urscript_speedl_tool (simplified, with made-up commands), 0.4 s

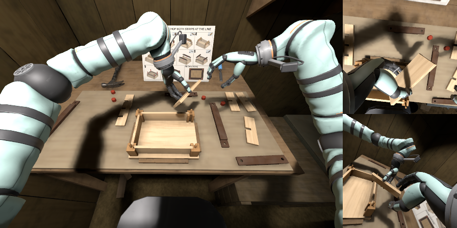R 149 229 330, -42 91 -7, -81 -34 48, 40, tips 12 13 105, 20 66 105, 5 65 105. L 46 282 325, 70 53 -48, 39 -85 -35, 44, tips 13 -11 104, 20 -68 105, 6 -68 105. Base. Head 1 42. Camera 463, 0 77 63, 100 0 0

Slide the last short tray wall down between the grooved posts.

right: speedl(in_tool([0.010, 0.067, 0.027, -0.18, 0.15, -0.05]), a=5)
right: rq_move(130)
right: set_thumb([0.000, 0.000, 0.000])
right: set_index([0.000, 0.000, 0.000])
right: set_middle([0.000, 0.000, 0.000])
left: speedl(in_tool([0.008, 0.046, 0.039, -0.25, 0.13, -0.24]), a=5)
left: rq_move(161)
left: set_thumb([0.000, 0.000, 0.000])
left: set_index([0.000, 0.000, 0.000])
left: set_middle([0.000, 0.000, 0.000])
set_base([0.000, 0.000, 0.000])
set_head([0.00, 0.00])
